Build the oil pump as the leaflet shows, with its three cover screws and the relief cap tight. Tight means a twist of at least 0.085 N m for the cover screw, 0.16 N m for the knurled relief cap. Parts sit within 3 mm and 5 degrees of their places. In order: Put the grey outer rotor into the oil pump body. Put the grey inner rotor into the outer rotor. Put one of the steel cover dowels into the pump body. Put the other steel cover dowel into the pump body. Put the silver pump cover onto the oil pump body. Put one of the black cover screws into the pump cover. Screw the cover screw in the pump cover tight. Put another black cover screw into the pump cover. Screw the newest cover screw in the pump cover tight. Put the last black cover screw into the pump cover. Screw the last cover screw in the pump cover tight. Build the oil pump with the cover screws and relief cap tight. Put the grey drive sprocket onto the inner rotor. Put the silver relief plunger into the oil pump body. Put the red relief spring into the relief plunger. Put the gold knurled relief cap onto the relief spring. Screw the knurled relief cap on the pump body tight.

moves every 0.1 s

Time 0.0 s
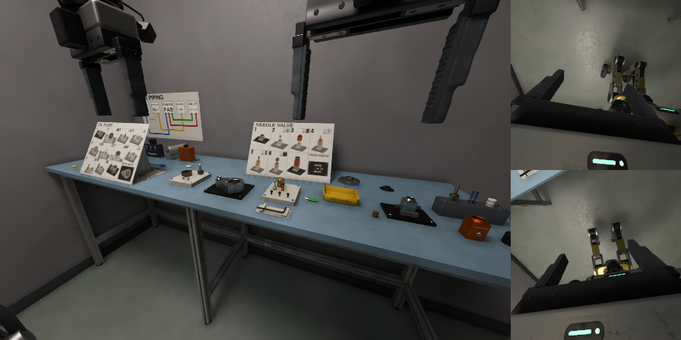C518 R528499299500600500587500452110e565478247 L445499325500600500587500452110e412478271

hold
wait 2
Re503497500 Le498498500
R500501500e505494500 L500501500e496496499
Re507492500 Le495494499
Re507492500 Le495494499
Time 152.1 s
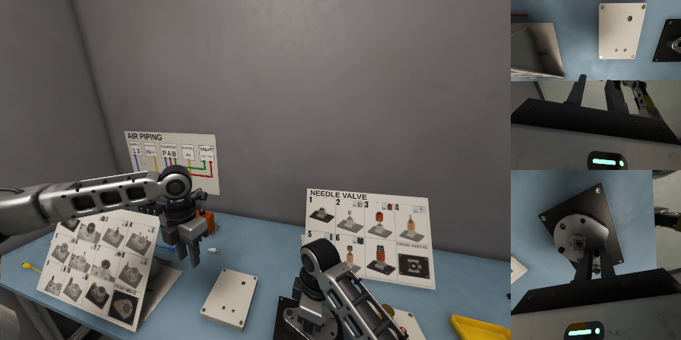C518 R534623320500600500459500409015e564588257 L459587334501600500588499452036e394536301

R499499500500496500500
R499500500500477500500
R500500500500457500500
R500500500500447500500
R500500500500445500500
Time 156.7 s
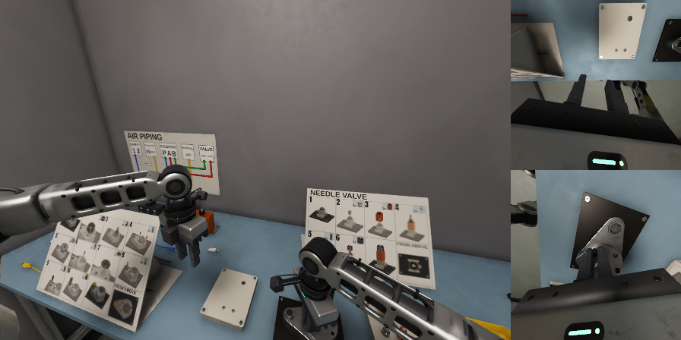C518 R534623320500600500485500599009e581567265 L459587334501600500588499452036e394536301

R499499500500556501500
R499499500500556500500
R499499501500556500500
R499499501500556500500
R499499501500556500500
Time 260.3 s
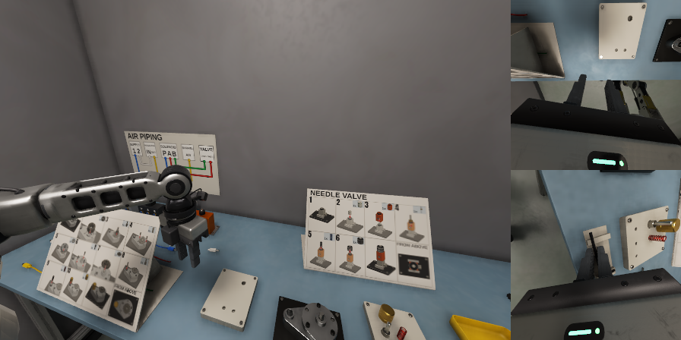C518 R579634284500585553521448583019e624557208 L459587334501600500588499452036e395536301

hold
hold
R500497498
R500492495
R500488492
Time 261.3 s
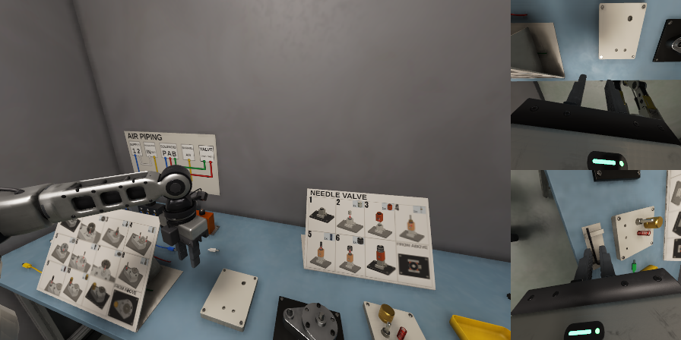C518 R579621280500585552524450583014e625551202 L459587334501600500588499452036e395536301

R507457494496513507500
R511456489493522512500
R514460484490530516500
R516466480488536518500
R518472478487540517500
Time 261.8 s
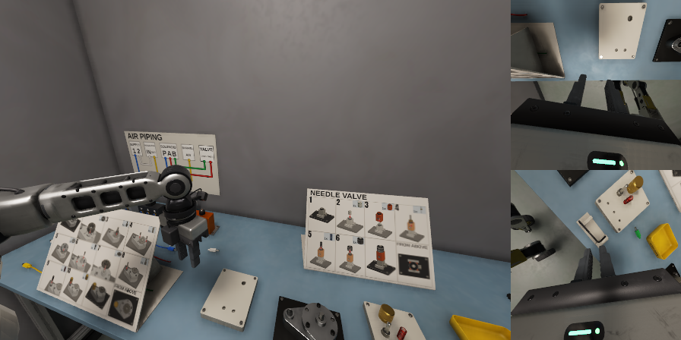C518 R586600273500593538571474565014e626542193 L459587334501600500588499452036e395536301

R519477478487542515500e499488488
R520482479487544514500e499489491
R520485479486545512500
R520487478486545509500
R521488478486545506500
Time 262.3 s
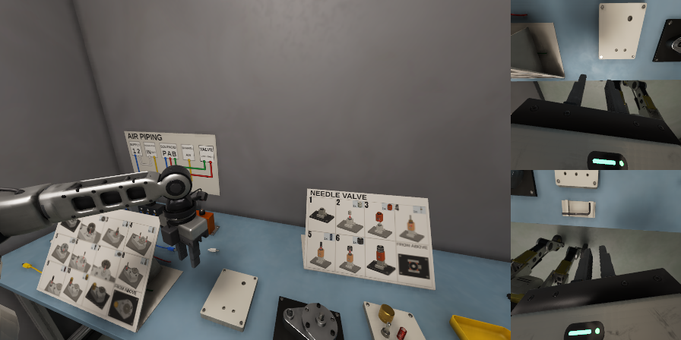C518 R597591261500599513600501493014e625537188 L459588334501600500588499452036e395536301

R519489480488541504500
R515491483490534503500
R510494488493523501500
R504497495496511500500
hold
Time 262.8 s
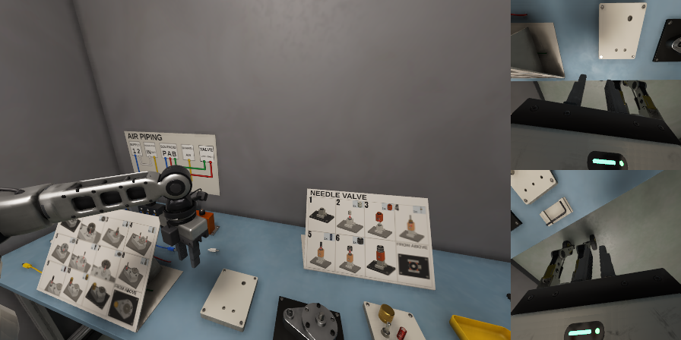C518 R602588255500600500587500451014e625536186 L459588334501600500588499452036e395536301

R500500500
hold
B500500497
B500500489
B500500477
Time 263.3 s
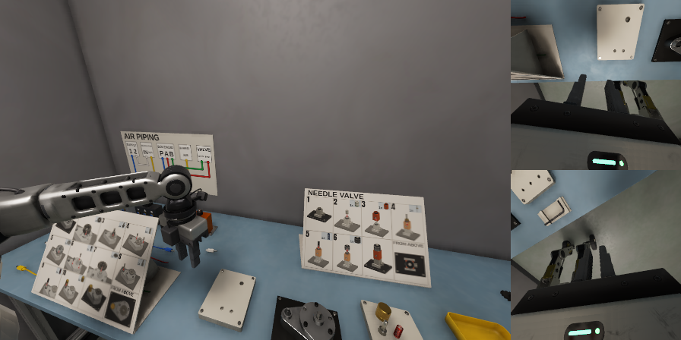C518 R602588255500600500587500451014e625536187 L459588334501600500588499452036e394536300

L501500500 B500500464
B500500453
R501500499 L501500500 B500500443
B500500435
B500500429
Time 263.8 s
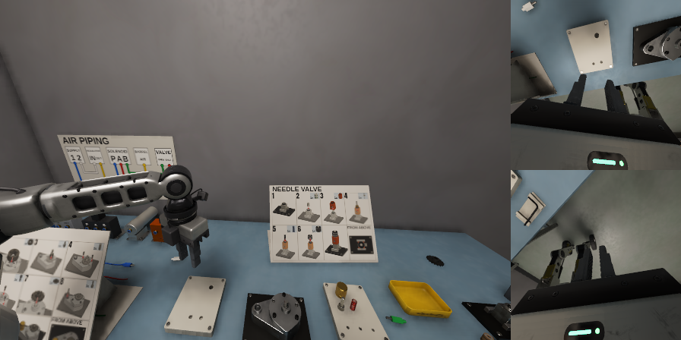C518 R602588254500600500587500451014e625536189 L459588334501600500587499452036e393536298

L501500500 B500500424
B500500422
B500500422
B500500423
B500500427
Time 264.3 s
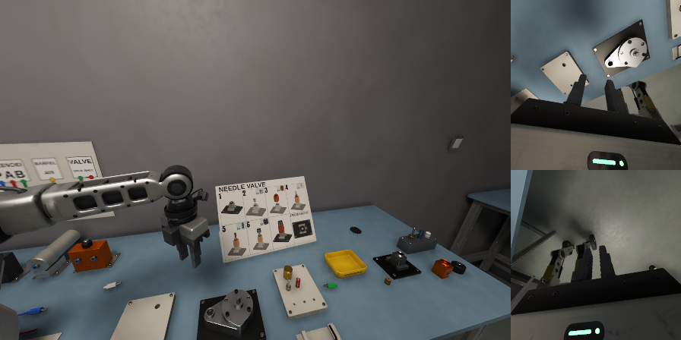C518 R602588254500600500587500451014e625536189 L459588334500600500588499452036e393536299

B500500433
B500500441
L499500500 B500500450
B500500460
B500500472
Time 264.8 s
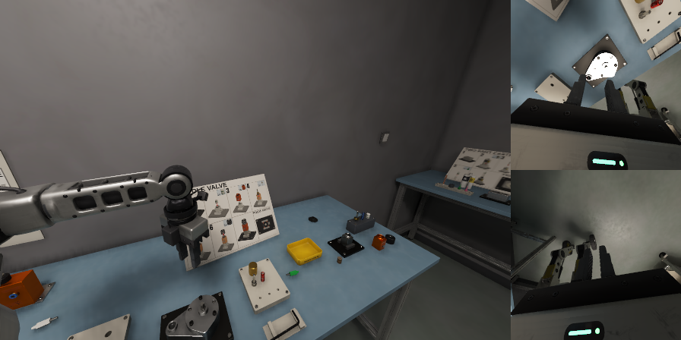C518 R602588254500600500587500451014e625536187 L459588334500600500588500452036e394536300

L499500500 B500500484
R499500501 B502500492
L499500500 B510500489
B521500477
B533499463
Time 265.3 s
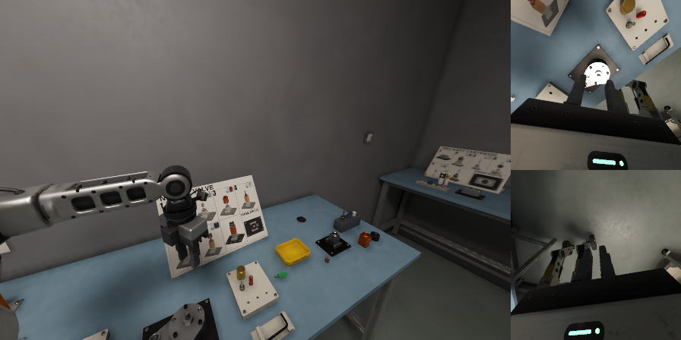C518 R602588255500600500587500451014e625536187 L459588334501600500587499452036e393536298

R502501501 B543498450
L502500501 B552497440
R501501500 B559496433
R501501500 B563496427
B566496424
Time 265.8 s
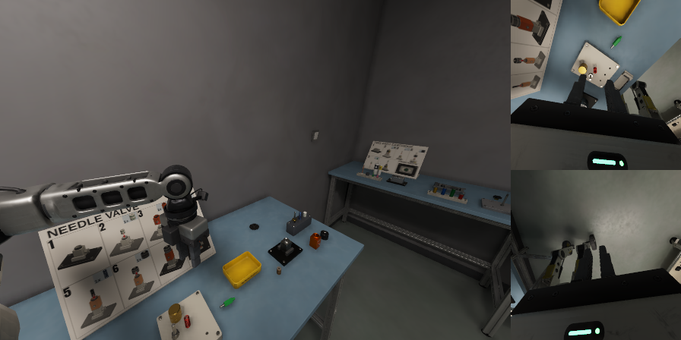C518 R602588254500600500587500451014e624536186 L459588334501600500587499452036e391536295

B566495423
L501500500 B564495426
B560496430
B555497437
B547497446
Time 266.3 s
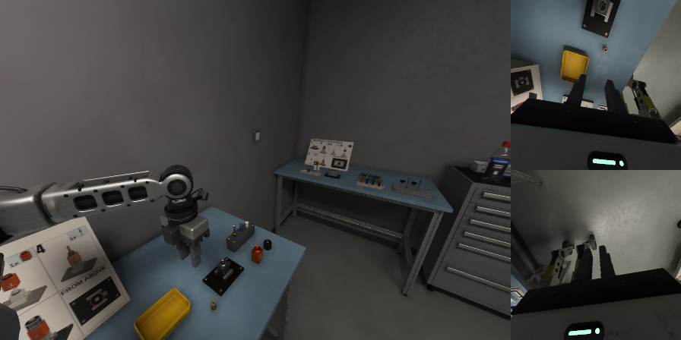C518 R602588254500600500587500451014e624536186 L459588334500600500587499452036e395536301

L499500499 B537498458
L499499498 B526499470
R499499499 L498499498 B514500483
R498499500 L497499499
hold
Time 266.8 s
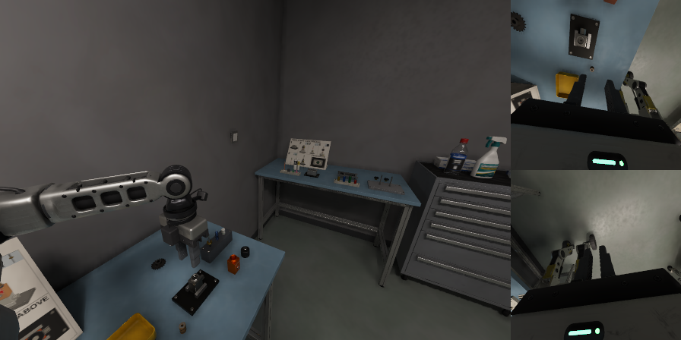C518 R602588255500600500587500451014e625536186 L459587334500600500588500452036e395536301

hold
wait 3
R500500500
hold
hold
hold
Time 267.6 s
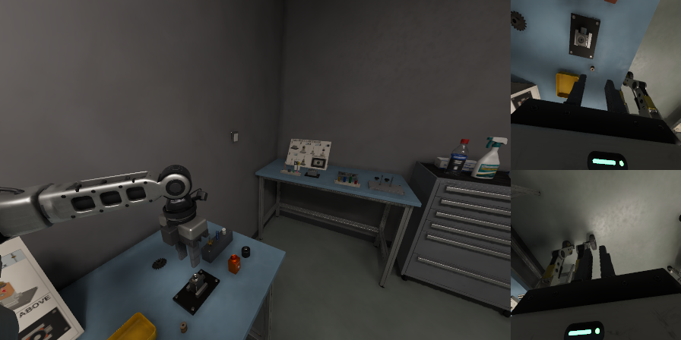C518 R602588255500600500587500451014e625536186 L459587334501600500588499452036e394536301

L492503505
L483508511
L473512518
L466515523
L461517526
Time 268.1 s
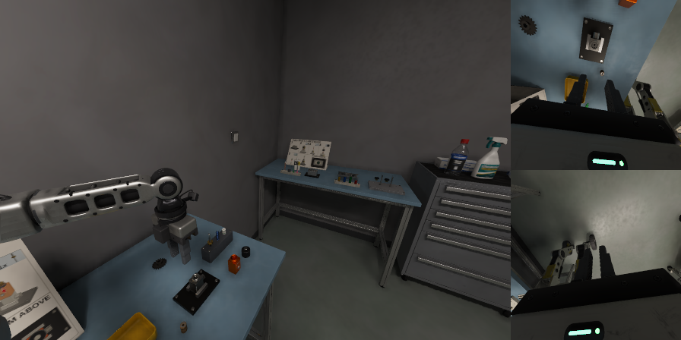C518 R602588255500600500587500451014e625536186 L448592341501600500588499452036e391538296

L459518527500499500500
L458518527
L458518527
L457518528501500501500
L457518529
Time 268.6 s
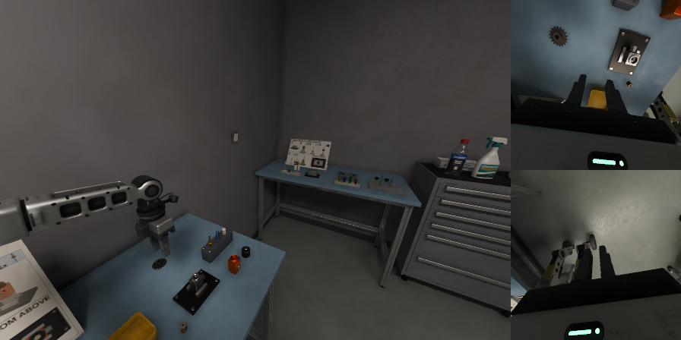C518 R602588255500600500587500451014e625536186 L426602355501600499588499452036e390538293

L458518529
L459519528
L462521526500499500500
L466525523
L475530518
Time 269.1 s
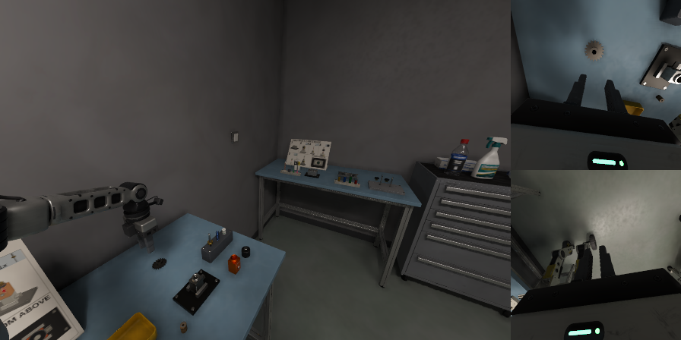C518 R602588255500600500587500451014e625536186 L404613369501600499588499453036e394539301

L485533511501500501500
L493529506e510503513
L498523502
L500512501
hold
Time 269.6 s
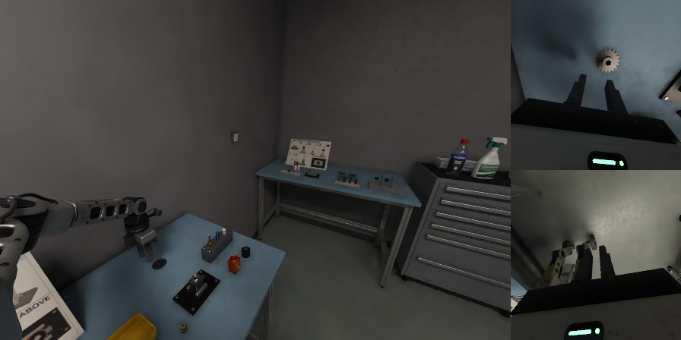C518 R602588255500600500587500451014e625536186 L400626372500600500588500453036e399541307

hold
hold
L508500504500501500500
L515501508500502500500
L518502510500503500500
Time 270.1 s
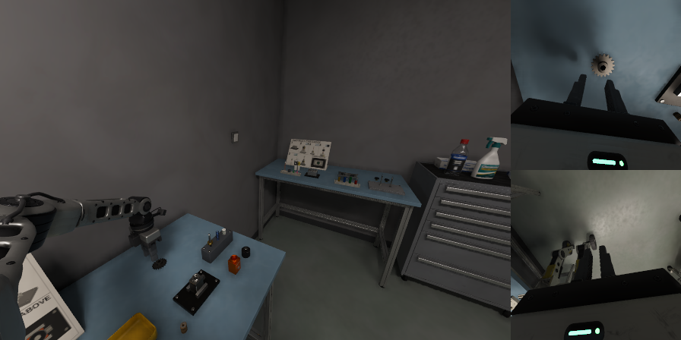C518 R602588255500600500587500451014e625536186 L404627374500600500587500451036e401542308

L516501509500503499500
L510500505
hold
hold
L500510500
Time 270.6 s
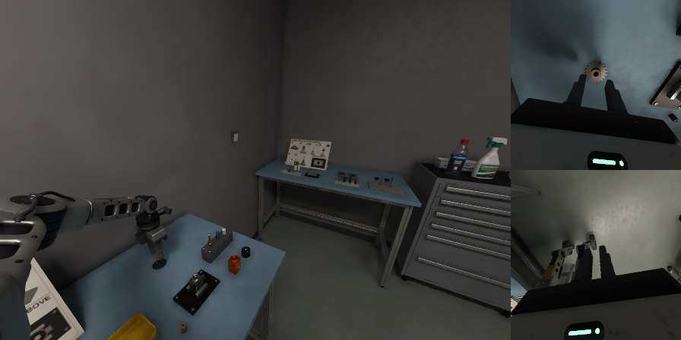C518 R602588255500600500587500451014e625536186 L407627376501600500586499450036e403542311

L500519500
L501522500
L500519501500500501500
L500512501
L500505500
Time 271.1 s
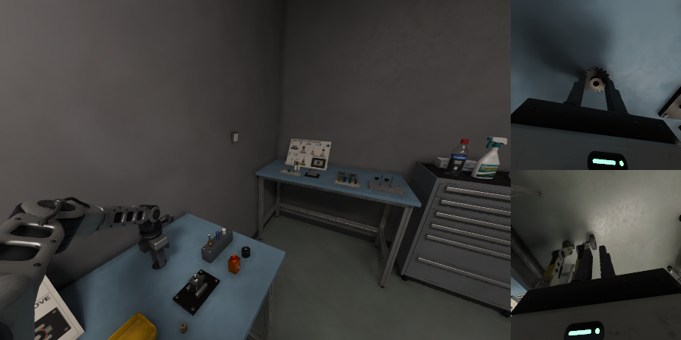C518 R602588255500600500587500451014e625536186 L407636376500600500586500449036e407546313

hold
L500500500
hold
L500500500500500500465
hold
hold
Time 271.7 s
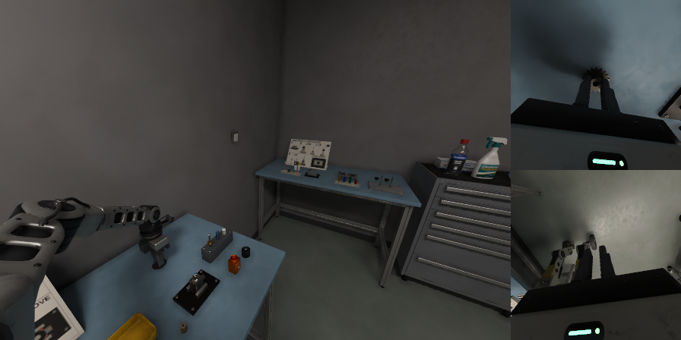C518 R602588255500600500587500451014e625536186 L407636376500600500586500449019e407546313

hold
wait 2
L500491500
L500479500
L502466499
L505457497
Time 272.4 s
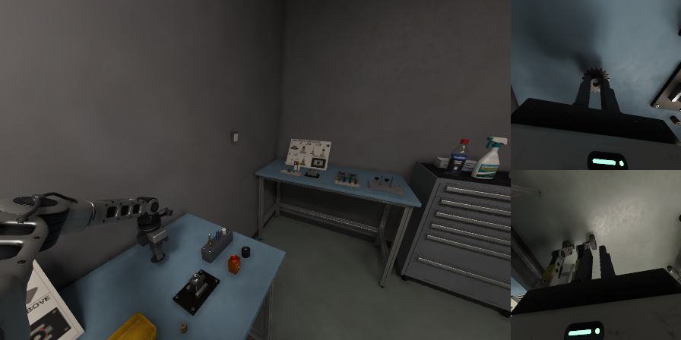C518 R602588255500600500587500451014e625536186 L408626376500600500586500449019e404543311

L510453493
L515453488
L521457482
L527463478
L532470475
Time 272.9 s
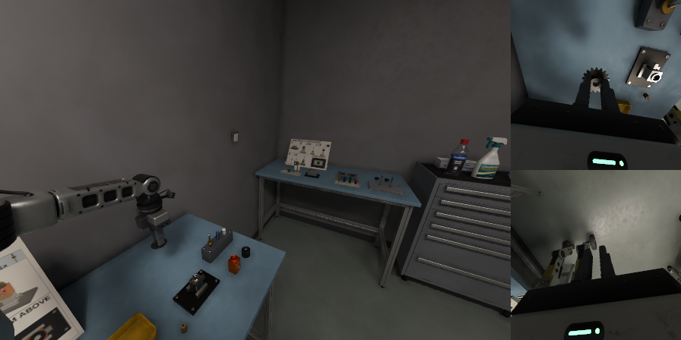C518 R602588255500600500587500451014e625536186 L418603368500600501586501450019e395538301

L536477473
L538483470
L540488469
L541491468
L542492468499500499500
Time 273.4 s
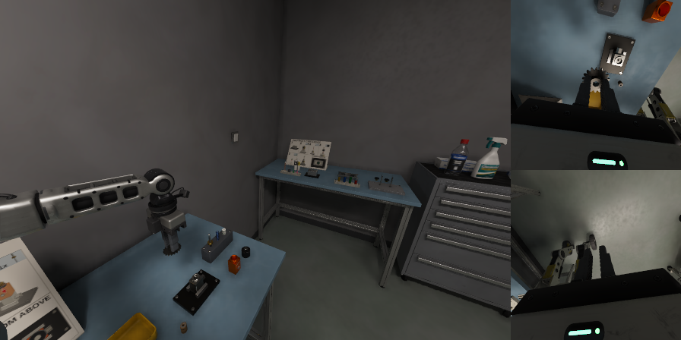C518 R602588255500600500587500451014e625536186 L439595352499600501586501450019e392538297

L542491468
L542491468
L541492468
L540492468
L538491469
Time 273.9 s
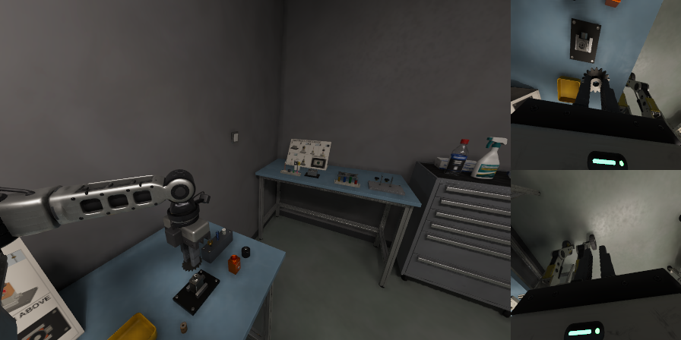C518 R602588255500600500587500451014e625536186 L461591335500600500586500450019e396537302

L535491472
L527493479
L519496486
L509498493
hold
